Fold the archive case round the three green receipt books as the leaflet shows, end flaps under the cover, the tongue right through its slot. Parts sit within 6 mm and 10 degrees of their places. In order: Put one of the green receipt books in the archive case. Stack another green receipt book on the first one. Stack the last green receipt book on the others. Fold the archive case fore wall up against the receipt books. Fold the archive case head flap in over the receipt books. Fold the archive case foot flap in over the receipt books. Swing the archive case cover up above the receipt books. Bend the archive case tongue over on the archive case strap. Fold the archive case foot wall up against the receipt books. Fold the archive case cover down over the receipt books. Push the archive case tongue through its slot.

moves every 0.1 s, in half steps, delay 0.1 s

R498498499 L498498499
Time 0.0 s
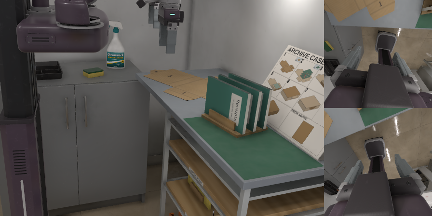C523 R505572543500600500520500402094e474455526 L494567623500600499520499402094e456452611

R509498474500506500500 L511514509
R527496438500516500500 L531540528
R536496410500524500500 L547558540
R535498398500526500500 L552562543
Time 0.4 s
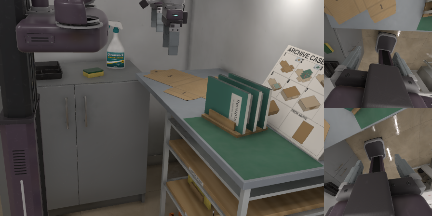C523 R509572535500600500512500401094e475455523 L498573626500600499520499402094e461456614

R525500395498526499500 L552560543
R518500397498526499500 L550560544
R509500395498526499500 L548560544
R499502392498526499500 L548562542
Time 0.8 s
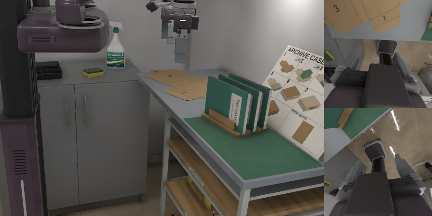C523 R514572513500600501493501400094e478455512 L510586636499600498520499402094e475468622

R489502393498524499500 L552562541
R480500391498526501500 L557564539
R475498395496526501500 L556564540
R469498396496524501500 L552562541
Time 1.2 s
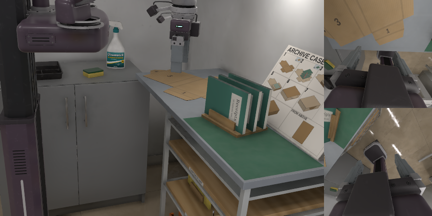C523 R512572490500600501475501403094e478455501 L521600644499600498520499402094e485483628

R460500401496524501500 L547562540
R450502408498526501500 L542562538
R440500411498526501500 L535564533
R433494415496524501500 L526564524
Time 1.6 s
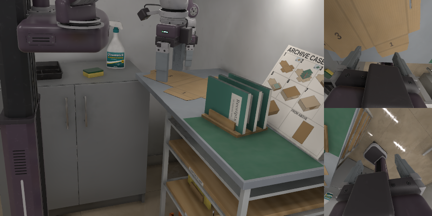C523 R504573470501600501458501409094e474456490 L531614653499600498520499402094e492500634

R430494418496524501500 L517564516
R431498420499526502500 L509566510
R425502424499526502500 L504568507
R416500429499524502500 L503570503
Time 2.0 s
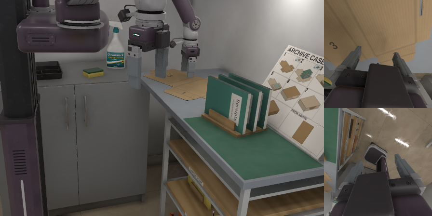C523 R490572453501600501442501419094e467455481 L535628656499600499520499402094e494516636

R409498439499524502500 L501552502
R405498447497524503500 L498522501
R403500455496526501500
R401500467498526501500
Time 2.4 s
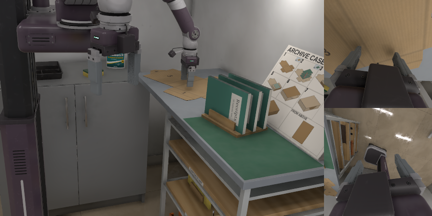C523 R471572440501600500428501430094e458456475 L535637656500600499520499402094e494527636

R423498479499518502500 L500498500
R462498492 L500500500
hold
R499500502
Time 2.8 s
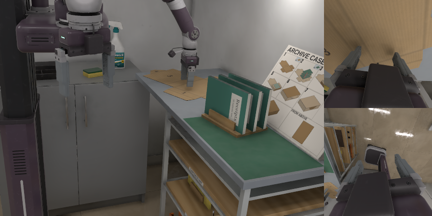C523 R459572436501600500421500438094e450456472 L535637656500600499520499402094e494527636

hold
hold
hold
hold
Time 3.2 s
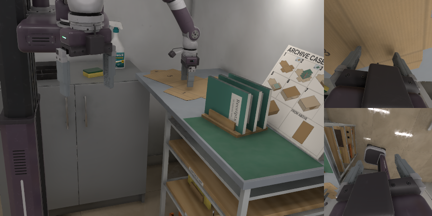C523 R459572436500600499421500438094e450456472 L535637656500600499520499402094e494527636

L498498501
R496498499 L498496501
L496496501
hold
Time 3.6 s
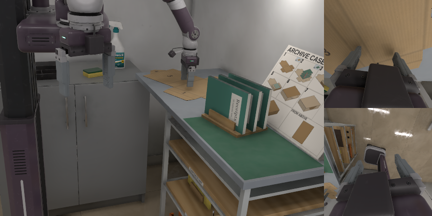C523 R459572436500600499421499438094e450456472 L535637656500600499520499402094e494527636

R496498501
hold
L498502501
L499516502
L497528503
